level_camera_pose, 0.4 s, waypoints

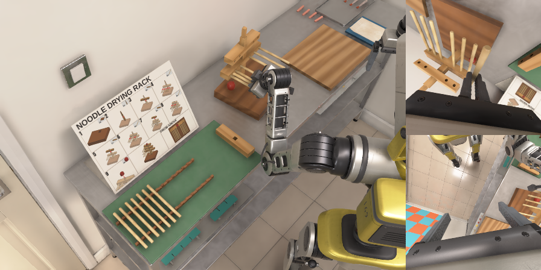R 546 809 829, 0 100 0, -99 0 17, 110. L 186 1054 1000, -28 75 60, -56 38 -74, 9. Base. Camera 1253, 0 81 59, 100 0 0
R636702457500600500401500517110 L547763500472575560444538426009 B500500500

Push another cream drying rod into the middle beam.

R637702457500600500401500517110 L569761530475572565448546428000
